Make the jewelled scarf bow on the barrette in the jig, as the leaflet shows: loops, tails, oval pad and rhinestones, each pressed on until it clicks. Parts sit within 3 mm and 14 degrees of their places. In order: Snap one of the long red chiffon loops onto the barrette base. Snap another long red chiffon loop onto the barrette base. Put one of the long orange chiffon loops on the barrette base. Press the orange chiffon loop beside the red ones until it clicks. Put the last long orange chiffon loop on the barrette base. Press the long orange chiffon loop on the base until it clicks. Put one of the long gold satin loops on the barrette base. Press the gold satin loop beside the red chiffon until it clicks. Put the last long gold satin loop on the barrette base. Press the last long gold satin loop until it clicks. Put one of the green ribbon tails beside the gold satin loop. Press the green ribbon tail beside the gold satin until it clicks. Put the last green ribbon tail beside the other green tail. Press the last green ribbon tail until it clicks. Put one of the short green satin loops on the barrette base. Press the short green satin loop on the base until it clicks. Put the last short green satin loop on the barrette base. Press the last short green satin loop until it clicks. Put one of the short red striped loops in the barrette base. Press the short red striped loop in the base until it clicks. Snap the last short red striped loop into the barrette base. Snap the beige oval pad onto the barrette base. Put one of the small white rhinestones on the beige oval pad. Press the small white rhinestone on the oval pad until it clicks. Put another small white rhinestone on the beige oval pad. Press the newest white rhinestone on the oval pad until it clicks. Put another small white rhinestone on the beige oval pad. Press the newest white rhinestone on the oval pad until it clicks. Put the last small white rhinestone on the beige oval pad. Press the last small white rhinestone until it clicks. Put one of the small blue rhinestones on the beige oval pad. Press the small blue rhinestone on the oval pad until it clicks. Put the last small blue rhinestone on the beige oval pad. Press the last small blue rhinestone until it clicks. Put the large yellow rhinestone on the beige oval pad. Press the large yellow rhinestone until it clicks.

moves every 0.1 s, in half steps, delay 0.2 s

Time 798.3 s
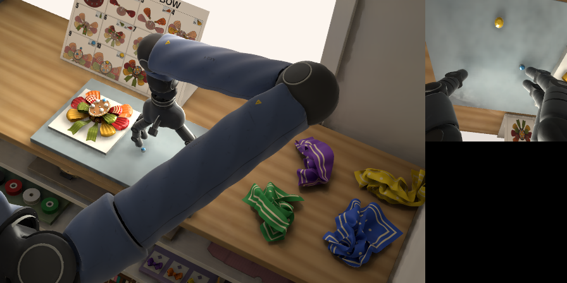C547 R502837568505600508407502538120t500428677i515571678m485571678e566709489

R500490490494502501500
R503494485492502500500
R504498483492500500500
R502502483492500502500e502500498
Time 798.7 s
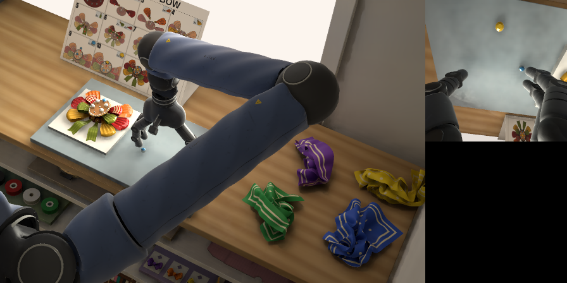C547 R503836566504600503408503538120t500428677i515571678m485571678e566709489

R501506487494500501500
R501506494496500501500
R499508496
R498508498
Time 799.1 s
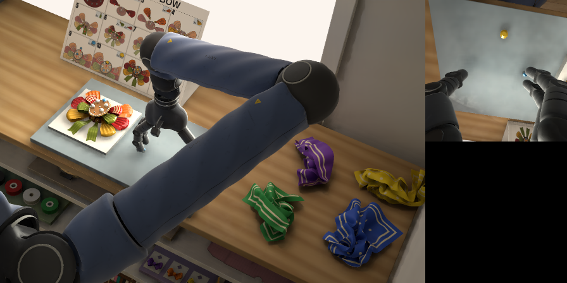C547 R504837563503600499407503538120t500428677i515571678m485571678e566709489

R498506498
hold
hold
hold
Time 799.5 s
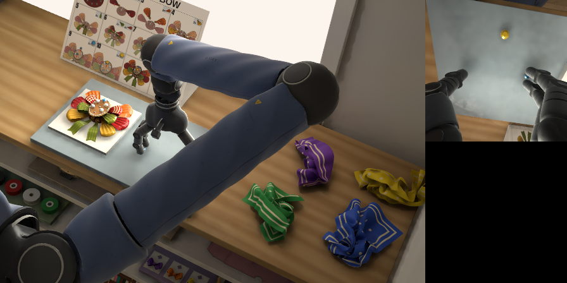C547 R504839563503600499408503538120t500428677i515571678m485571678e566710489

R498498500
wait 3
R498498498
R497498497
R497500497
R498502498
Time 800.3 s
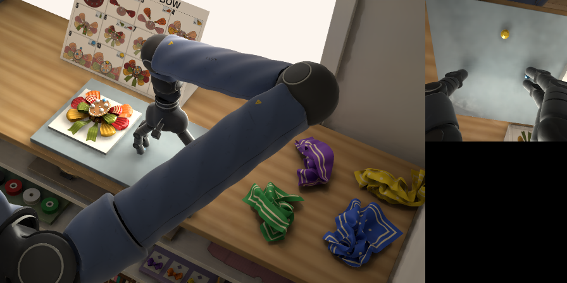C547 R504839563503600499408503538120t500428677i515571678m485571678e566710489

R498504500
R498504500
R498504500
R498506500i500500501
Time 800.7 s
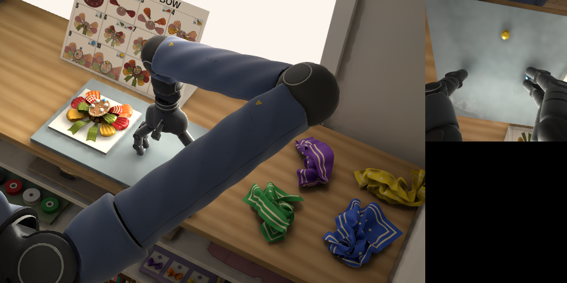C547 R504840563503600499407503538120t500428677i515571678m485571678e567711489

R498508500m500500501
R498510500i500500501
hold
hold
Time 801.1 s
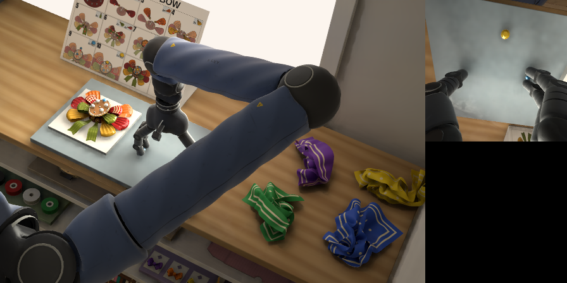C547 R504840563502600500407502537119t500428677i515570678m485570678e568712489

hold
hold
hold
R498506498m500501500
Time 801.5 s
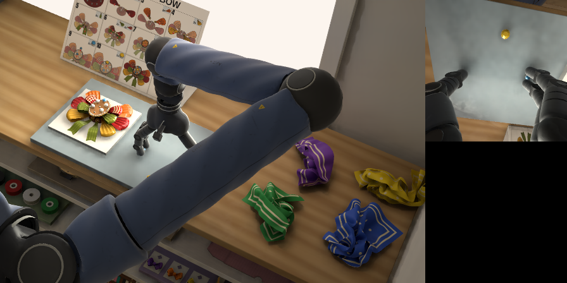C547 R504840563501600500407501537119t500428677i515570678m485570678e568712488

hold
R498504500
R498502498m500501500
R498500498
Rm500501500
R498498498
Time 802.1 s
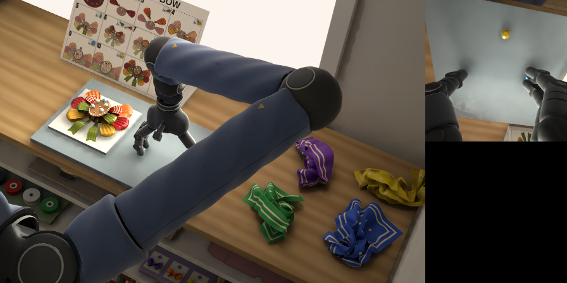C547 R504840563501600500407501537120t500428677i515571678m485570678e568712488

hold
R498498500
R498496500
hold
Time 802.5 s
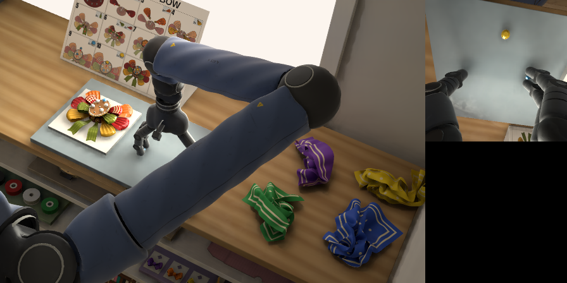C547 R504840563502600499407502538120t500428677i515571678m485571678e567711489

R498494498
hold
R496494499
R496494499i500499499
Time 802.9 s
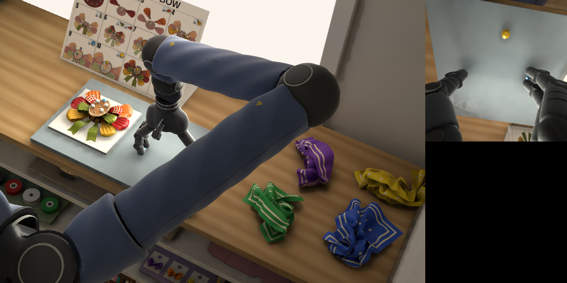C547 R504840563503600499408503538120t500428677i515571678m485571678e567711489

hold
hold
hold
Ri500501500
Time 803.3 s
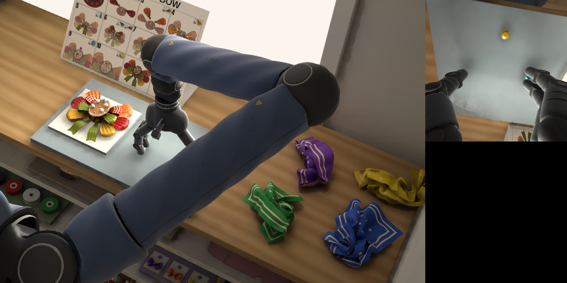C547 R504839563503600499408503538119t500428677i515570678m485571678e567710489

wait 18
R500498500
hold
R498498500
hold
hold
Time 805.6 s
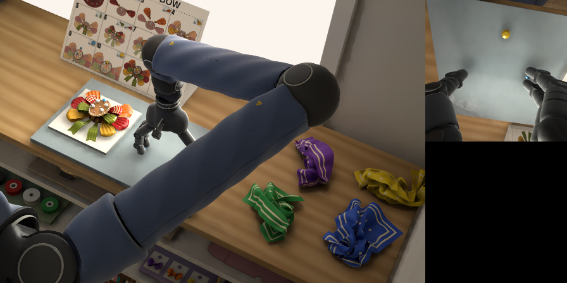C547 R504839563503600499408503538120t500428677i515570678m485571678e567710489

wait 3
R496498499
hold
R496500499
R496504499
R498504498
R498504500
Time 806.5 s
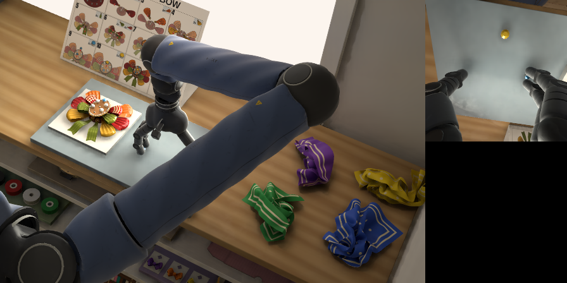C547 R504840563503600499408503538120t500428677i515570678m485571678e567711490

Rm500499500
Ri500500501
hold
hold
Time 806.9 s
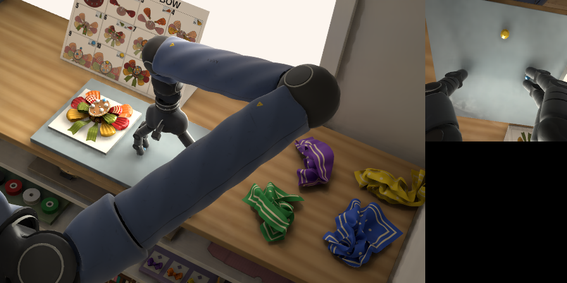C547 R504840563502600499407502538120t500428677i515570678m485571678e567711489

R498500498
R498498498
R498496498
R498494498
R498492498
R498492498
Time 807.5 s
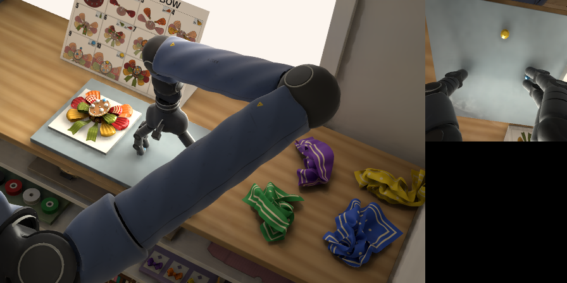C547 R504840563503600499407503538120t500428677i515571679m485570678e567711489

R498492498
R498494500
R498494500i500500499m500500501
Re498496498
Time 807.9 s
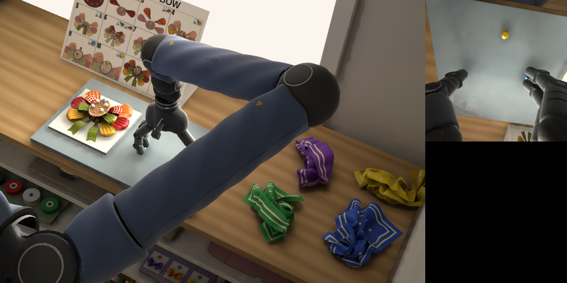C547 R504839563503600499408503538120t500428677i515571679m485570678e567710489

hold
hold
hold
Rm500500499
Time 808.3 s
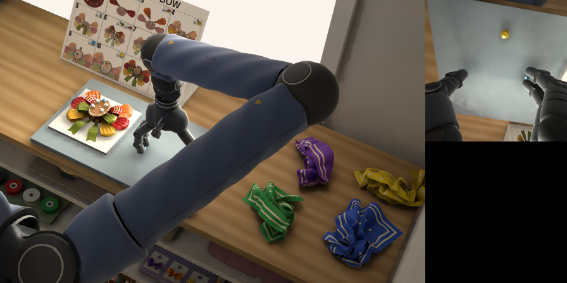C547 R504839563503600499408503538120t500428677i515570678m485570679e566709489

hold
hold
Rm500501500
Rm500501500
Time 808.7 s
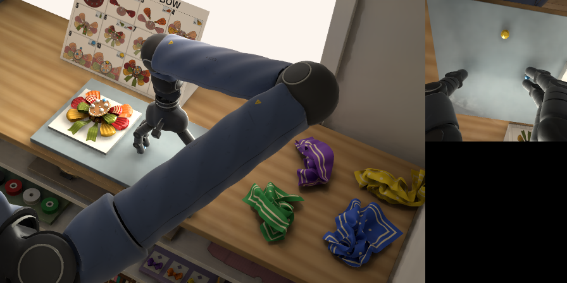C547 R504839563503600499408503538119t500428677i515571678m485570678e566709489

Ri500500501
hold
hold
hold
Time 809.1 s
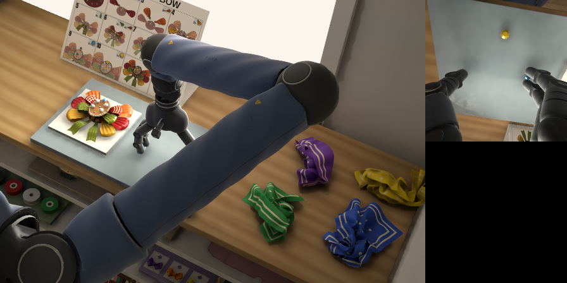C547 R504839563503600499408503538120t500428677i515571678m485571678e566709489

hold
hold
hold
hold
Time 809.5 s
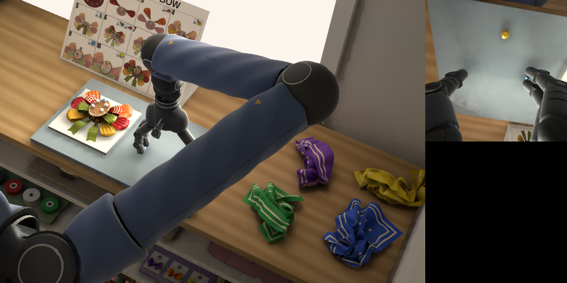C547 R504839563503600499408503538120t500428677i515571679m485571678e566709489

Ri500500499
hold
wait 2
Rm500499500
hold
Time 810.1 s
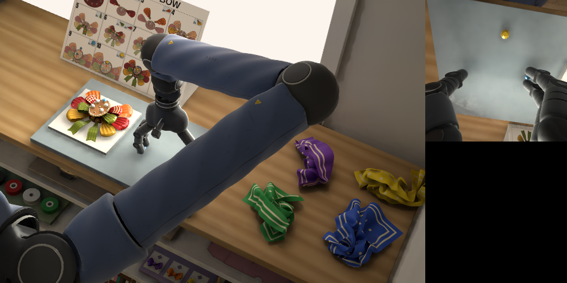C547 R504839563503600499408503538120t500428677i515571678m485571678e566709489

hold
hold
hold
Ri500500501
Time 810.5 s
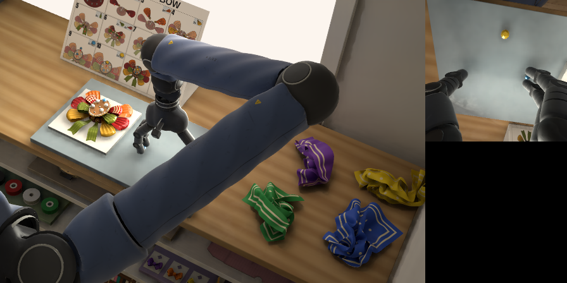C547 R504839563503600499408503538119t500428677i515571678m485570678e566709489

hold
hold
hold
hold
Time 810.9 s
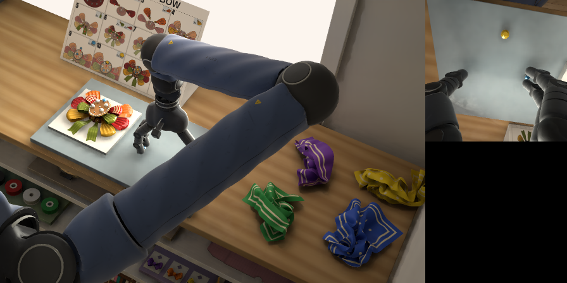C547 R504839563503600499408503538120t500428677i515571678m485570678e566709489

Rm500501500
hold
hold
Ri500499499
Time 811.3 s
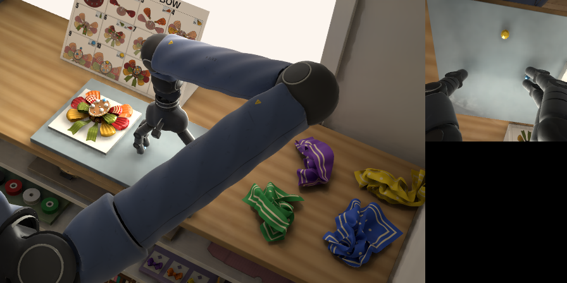C547 R504839563503600499408503538120t500428677i515571679m485571678e566709489

hold
hold
hold
Ri500501500
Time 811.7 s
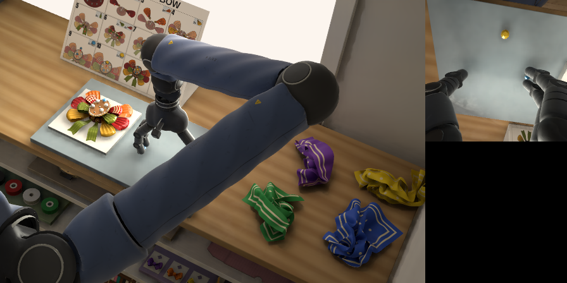C547 R504839563503600499408503538119t500428677i515570678m485571678e566709489

Rm500499500
hold
hold
hold
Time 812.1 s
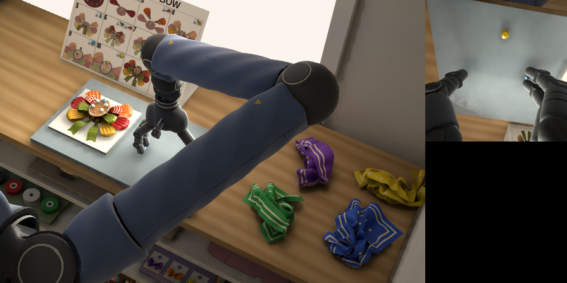C547 R504839563503600499408503538119t500428677i515570678m485570678e566709489

hold
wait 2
Ri500501501
hold
hold
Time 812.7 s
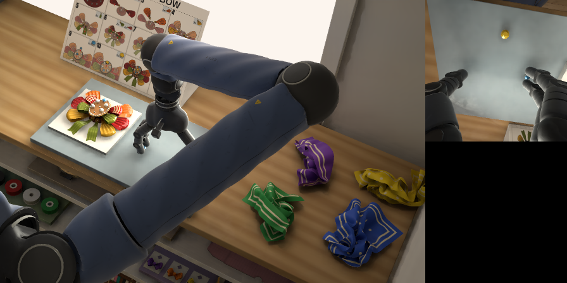C547 R504839563503600499408503538119t500428677i515570678m485570678e566709489

Ri500499500
hold
hold
hold
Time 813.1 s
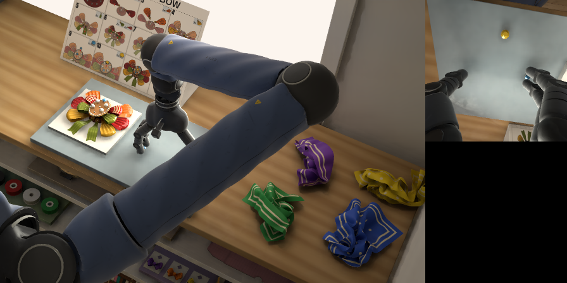C547 R504839563503600499408503538120t500428677i515571679m485570678e566709489

hold
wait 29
R498496500
R496492501
R496490499
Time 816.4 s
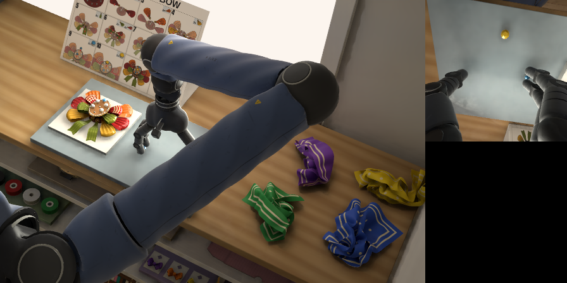C547 R504838563503600499408503538119t500428677i515570678m485570678e566709489

R494488499
R492484502
R489482505
R487482507
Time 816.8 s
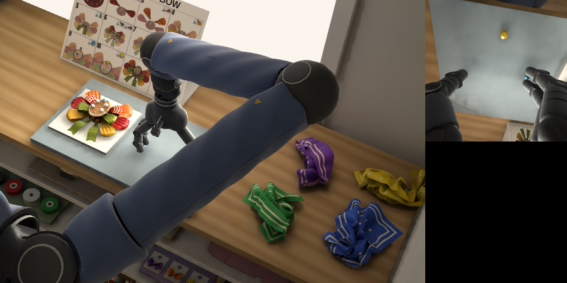C547 R503836563503600499408503538119t500428677i515570678m485570678e565708489

R484480510
R482480510
R481482508
R481484508
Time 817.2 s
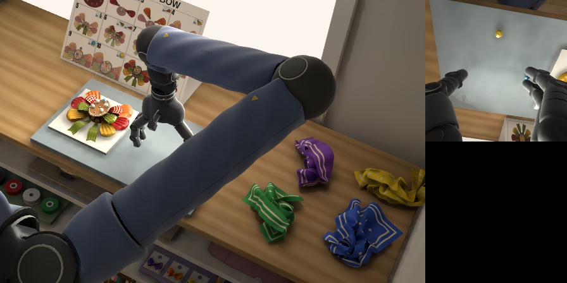C547 R500833565503600499408503538119t500428677i515570678m485570678e563706490

R480484511
R478484513
R478486513
R478488511e487492513
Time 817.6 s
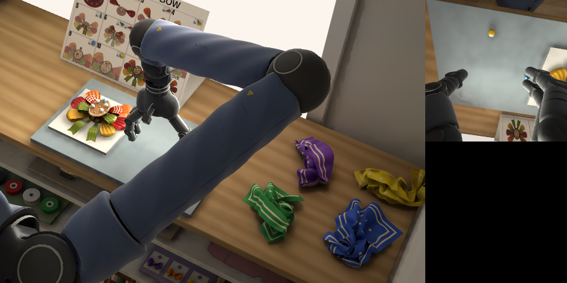C547 R497830568503600499408503538119t500428677i515570678m485570678e561705493

R478488511
R476486512
R476488512
R476490512
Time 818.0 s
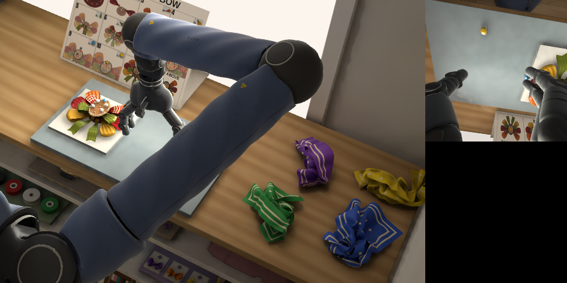C547 R492827571503600499408503538119t500428677i515570678m485570678e557703496

R476490512
R476490512
R476490513
R477492515
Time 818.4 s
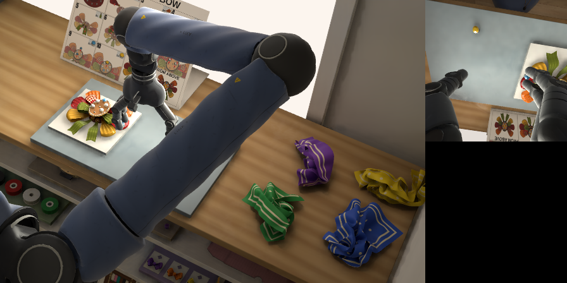C547 R488826573503600499408503538119t500428677i515570678m485570678e554702500

R476492513e485496516
R476494513
R476494513
R476496513
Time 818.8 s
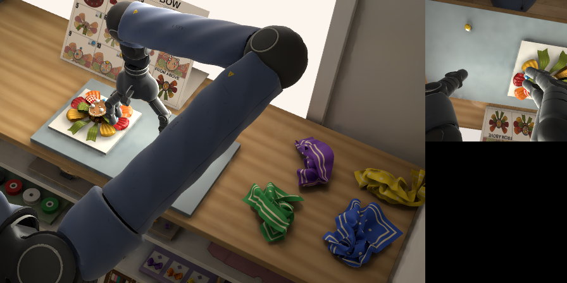C547 R483825576503600499408503538119t500428677i515570678m485570678e550701504

R476494513
R476494513
R476496513
R476498513
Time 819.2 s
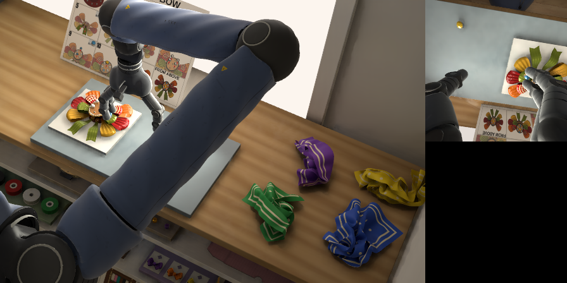C547 R478824580503600499408503538119t500428677i515570678m485570678e547701508

R476498513e487500515
R476500512
R476502512
R478504511
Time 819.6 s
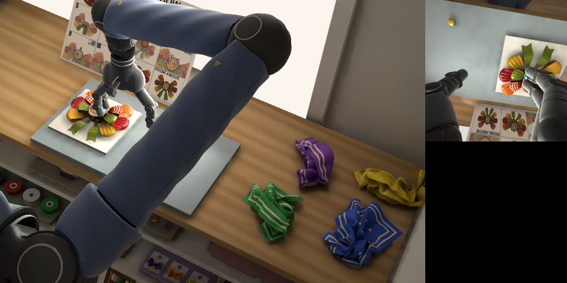C547 R474824583503600499408504538119t500428677i515570678m485570678e543700511

R480504511
R481506508
R485506507
R487506507
